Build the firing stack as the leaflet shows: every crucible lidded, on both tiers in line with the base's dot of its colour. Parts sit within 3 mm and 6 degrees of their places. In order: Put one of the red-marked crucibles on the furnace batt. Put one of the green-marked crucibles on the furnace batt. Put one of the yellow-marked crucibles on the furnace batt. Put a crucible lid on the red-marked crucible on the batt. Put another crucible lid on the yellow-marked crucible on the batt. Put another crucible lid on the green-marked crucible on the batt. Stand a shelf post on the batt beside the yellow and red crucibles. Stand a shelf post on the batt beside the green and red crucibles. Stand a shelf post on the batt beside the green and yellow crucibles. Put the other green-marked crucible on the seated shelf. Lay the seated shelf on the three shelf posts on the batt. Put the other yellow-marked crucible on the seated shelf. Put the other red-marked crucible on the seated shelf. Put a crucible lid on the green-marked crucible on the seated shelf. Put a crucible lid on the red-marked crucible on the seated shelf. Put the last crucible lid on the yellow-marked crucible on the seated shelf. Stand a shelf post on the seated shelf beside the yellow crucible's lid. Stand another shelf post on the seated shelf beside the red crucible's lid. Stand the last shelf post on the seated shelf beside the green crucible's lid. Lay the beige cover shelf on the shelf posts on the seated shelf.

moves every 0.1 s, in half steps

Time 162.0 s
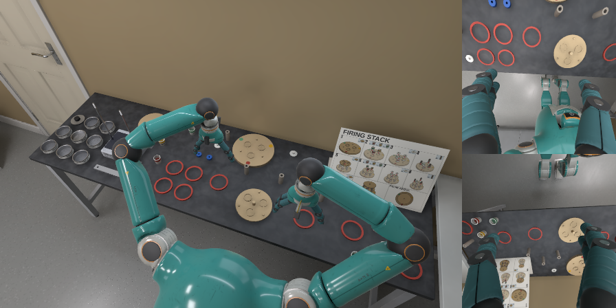C552 R543718357499600500407500537126t500425646i512574647m488574647e601684317 L472719422500600500593500463126t500575645i512426647m488426647e405683398

Rt500501500i500499500m500499500
R517500504t500509500i500491500m500491500
R543500507t500512500i500488500m500488500
R571504511t500511499i500489499m500489499
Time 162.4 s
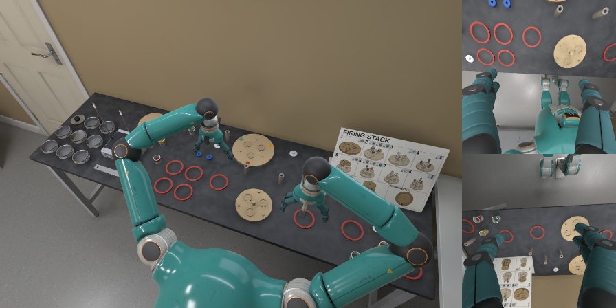C552 R549718358499600500407499537111t500435646i512563647m488563647e603686315 L472719422500600500593500463126t500575645i512426647m488426647e405683398

R591506515t500508499i500490499m500490499
R602510513t500506500i500489500m500489500
R605514510t500506500i500488500m500488500
R604520505t500506500i500488500m500488500e522528451
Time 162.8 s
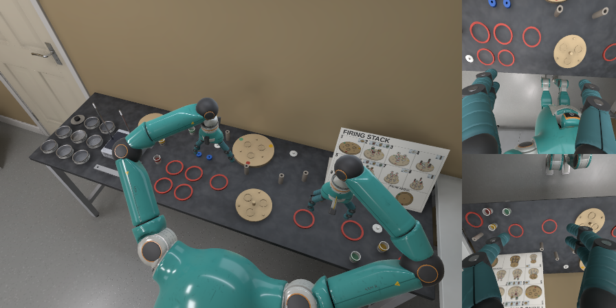C552 R572721360499600500407499537089t500444646i512550647m488550647e609694306 L472719422500600500593500463126t500575645i512426647m488426647e405683398

R604526499t500507500i500488500m500488500
R600532491t500508500i500488500m500488500
R596538483t500509500i500488500m500488500
R591544476t500509500i500495500m500495500
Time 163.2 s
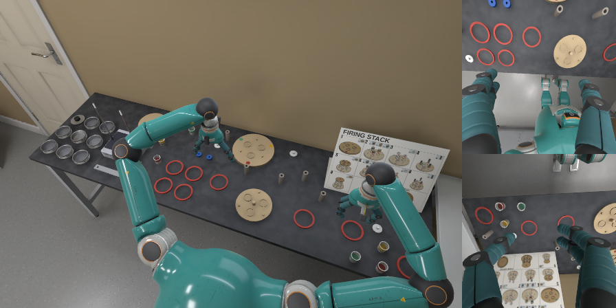C552 R594729357499600500407499537065t500453646i512536647m488536647e613701295 L472719422500600500593500463126t500575645i512426647m488426647e405683398

R587548472t500509500i500495500m500495500
R583554467t500509500
R579560463t500501500i500499500m500499500
R573566461t500509499i500491499m500491499
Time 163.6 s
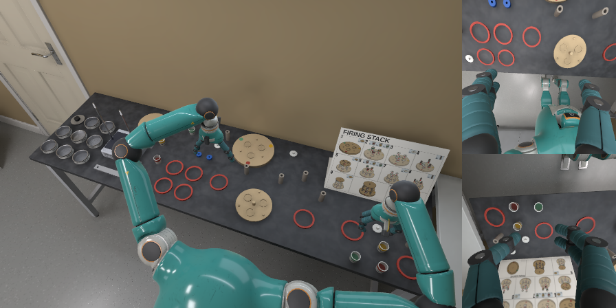C552 R612741350499600500407499537055t500461646i512533647m488533647e614707282 L472719422500600500593500463126t500575645i512426647m488426647e405683398

R567572462t500504500i500499500m500499500
R560578461t500505500
R555582464
R549586468e493520464
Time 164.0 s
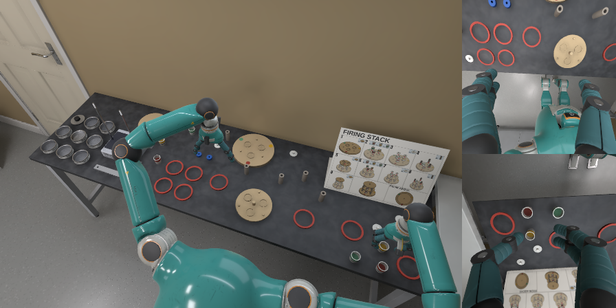C552 R625759341500600500407500537048t500467645i512532647m488532647e612711270 L472719421500600500593500463126t500575645i512426647m488426647e405683398

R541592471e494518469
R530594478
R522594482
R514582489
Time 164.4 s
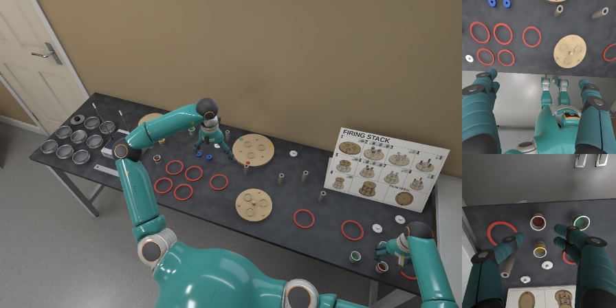C552 R631779337500600500407500537048t500467645i512532647m488532647e611713266 L472719422500600500593500463126t500575645i512426647m488426647e405683398

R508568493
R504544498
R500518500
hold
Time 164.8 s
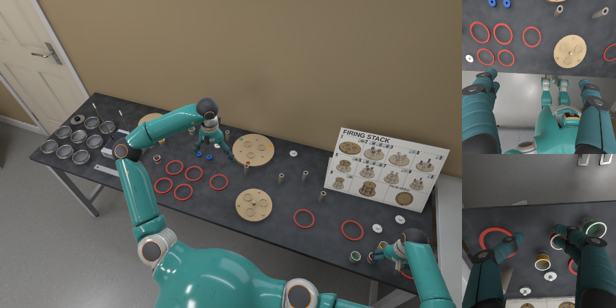C552 R632787336500600500407500537048t500467645i512532647m488532647e612713266 L472719422500600500593500463126t500575645i512426647m488426647e405683398

hold
R499498502500502500500
R494494508500514500500
R489490517500528500500
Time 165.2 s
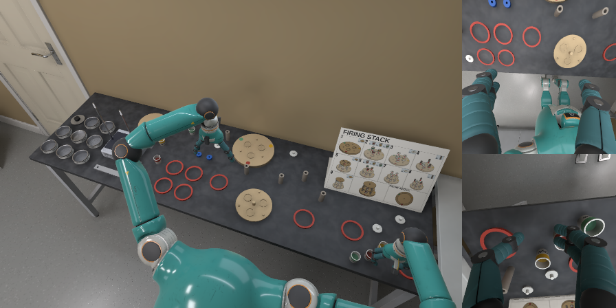C552 R631786337500600500410500544048t500467645i512532647m488532647e612713267 L472719421500600500593500463126t500575645i512426647m488426647e405683398

R481492526500534500500
R475496534500534500500
R473500537500534500500
R474502535500534500500
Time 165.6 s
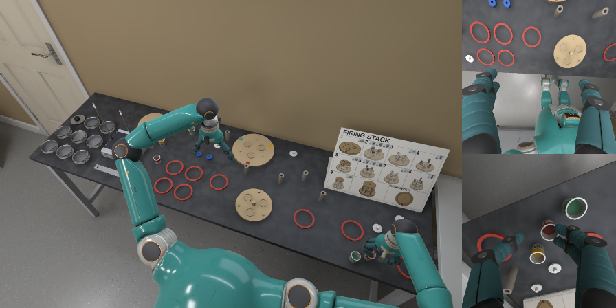C552 R625786345500600500425500566048t500467645i512532647m488532647e613712272 L472719422500600500593500463126t500575645i512426647m488426647e405683398

R479506526500534500500
R485510519500532500500
R492508509500520500500
hold
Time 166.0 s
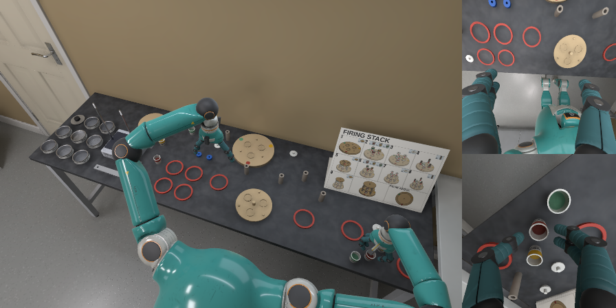C552 R623787348500600499438501579048t500467645i512532647m488532647e614712276 L472719422500600500593500463126t500575645i512426647m488426647e405683398

hold
R504514498502500501500t500504500i500496500m500496500
R506528499t500503500i500498500m500498500
R504532498t500506499i500495499m500495499
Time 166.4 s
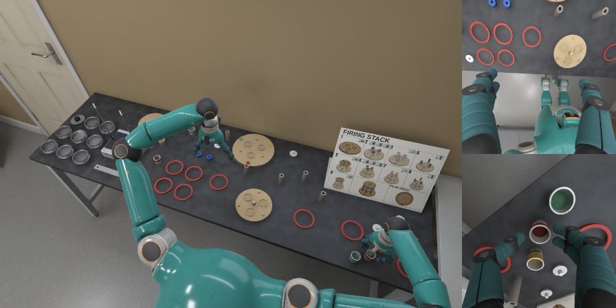C552 R623791348500600500438500579043t500470645i512530647m488530647e615712277 L472719421500600500593500463126t500575645i512426647m488426647e405683398

R500530500t500506500i500494500m500494500
R500518500t500502500i500499500m500499500
R500508500t500503500i500497500m500497500
Rt500503500i500497500m500497500
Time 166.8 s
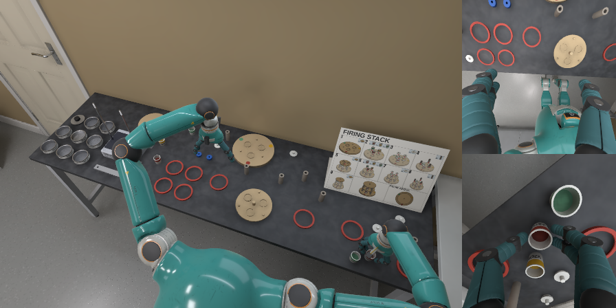C552 R623794348500600500438500579035t500474645i512526646m488526646e615713278 L472719422500600500593500463126t500575645i512426647m488426647e405683398

R500500500t500504500i500496500m500496500
Rt500504500i500496500m500496500
Rt500504500i500496500m500496500
Rt500499500i500495500m500496500
Rt500502499i500498499m500499499
R500496500t500506498i500497499m500497499 L497500503t500496500i500504500m500504500
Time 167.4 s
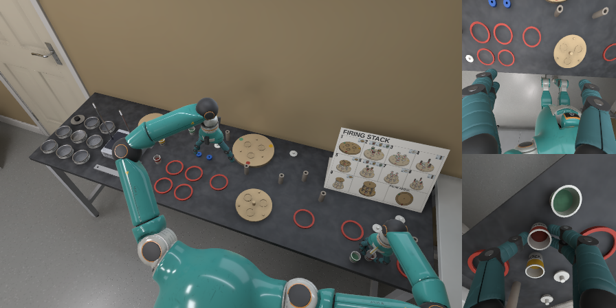C552 R623794348500600500438500579028t500476645i512521647m488521646e615713278 L472719422500600500593500463126t500575645i512426647m488426647e405683398

R500478500t500509498i500497499m500497499 L487502523t500488500i500512500m500512500
R496458502t500508498i500496499m500496499 L472504547t500488500i500512500m500512500
R480446515i500494499m500495499 L459512570t500490500i500511500m500511500
R459444531i500494498 L453522583t500493500i500511500m500511500
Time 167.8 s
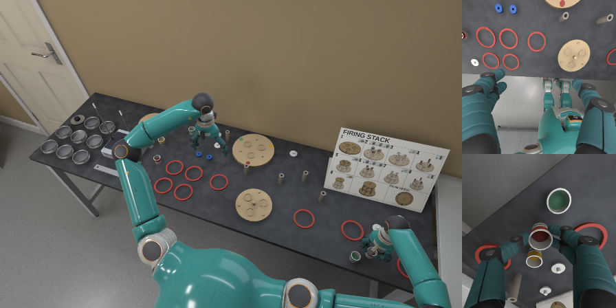C552 R622787349500600500438500579026t500479645i512522647m488521646e615712277 L466720431500600500593500463106t500562646i512439647m488439647e403686399

R438452548 L451536586t500495500i500511500m500511500
R426464556 L453546583t500495500i500511500m500511500
R423474561 L456556577t500494500i500511500m500511500e494522511
R420480561e502486571 L459566570t500492500i500511500m500511500
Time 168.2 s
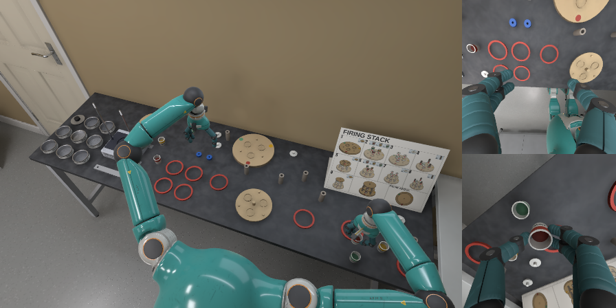C552 R607778361500600500438500579026t500479645i512522646m488521646e616711287 L456730449500600499593499463086t500555646i512453647m488453647e402692402

R418484563e497480577 L464572564t500491500i500511500m500511500
R417486564 L466580558t500491500i500512500m500512500
R418492563 L471588551502500501500t500491500i500505500m500505500
R417496561 L475592544t500491500i500505500m500505500
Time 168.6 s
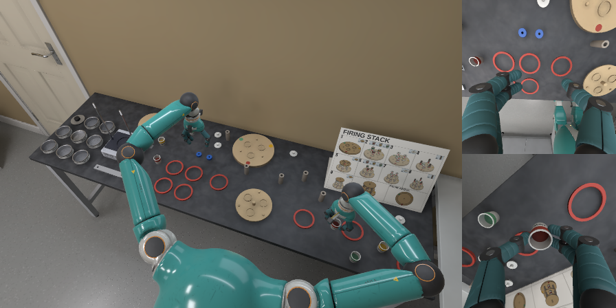C552 R589775375500600500438500579026t500479645i512522646m488521646e614707306 L449747462500600500593500463063t500545646i512465647m488465647e401699406

R417498561 L480594535t500491500
R417498564 L482598529t500498499i500504499m500504499
R417500564e464486586 L487596523t500487497i500512497m500512497
R418500563 L493592515t500497500i500502500m500502500
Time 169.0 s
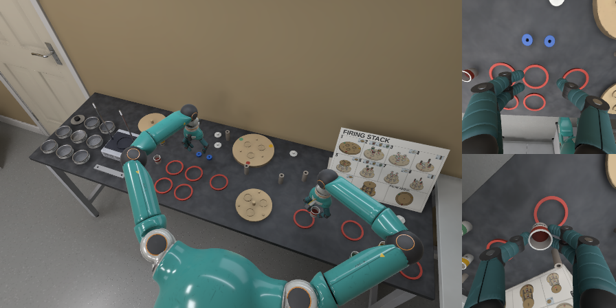C552 R571775389500600500438500579026t500479645i512522646m488521646e608706326 L445768469500600500593500463048t500536645i512471646m488471646e401708409

R420498561 L495578506t500488498i500507499m500507499
R417500561 L496560502t500502501i500494501m500494501e501516506
R417500561 L499532502i500495501m500495501
R417500564
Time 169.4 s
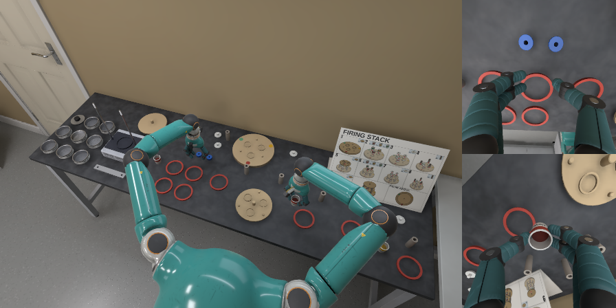C552 R553775403500600500438500579026t500479645i512522646m488521646e597705344 L444781470500600500593500463044t500531645i512470646m488470646e401712410

R418500563e431500570
R418500560
R421502560
R426508556
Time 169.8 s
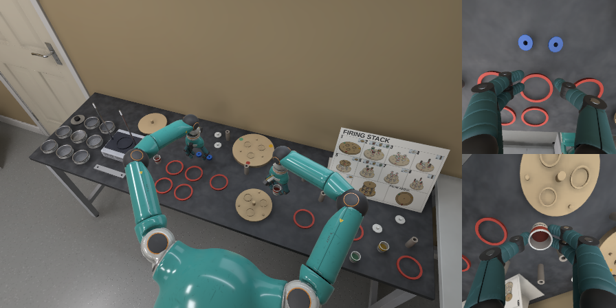C552 R535775416500600500438500579026t500479645i512522646m488521646e581707359 L444781470500600500593500463048t500533645i512468647m488468647e401712410

R441514545
R459518531
R479514516
R493506505
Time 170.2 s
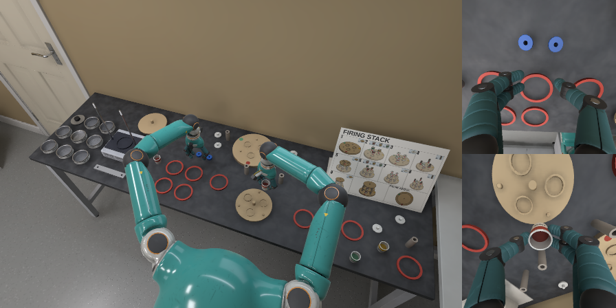C552 R525778424500600500438500579026t500479645i512522646m488521646e571711366 L444781470500600500593500463048t500533646i512468647m488468647e401712410

hold
R500500500502500501500
hold
hold
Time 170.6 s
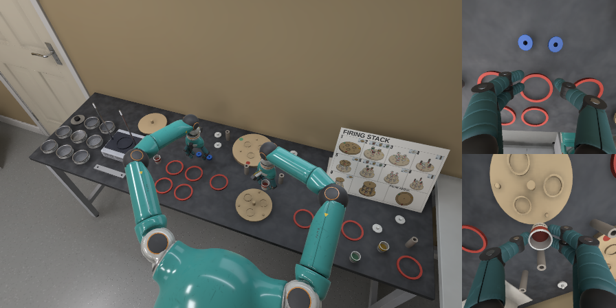C552 R525779424499600501438499579026t500479645i512522646m488521646e571711366 L444781470500600500593500463048t500533646i512468647m488468647e401712410

B505504500
B514510500
B524517500
B532523499
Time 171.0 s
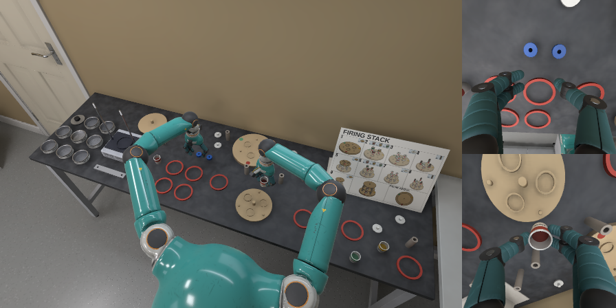C552 R524778430499600501438499579026t500479645i512522646m488521646e569711372 L443781476500600501593500463048t500533645i512468647m488468647e399712417

B539528499
L499502502 B543531499
B546533499
B546533499
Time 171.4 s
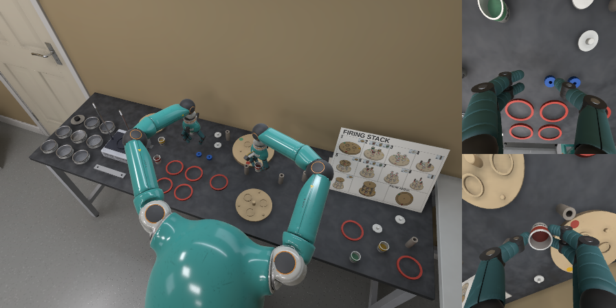C552 R518779452499600501439499579026t500479645i512522646m488521646e564711394 L437781498500600500593500463048t500533646i512468647m488468647e394712439

B544532500
B540529500
B535525499
B528520499
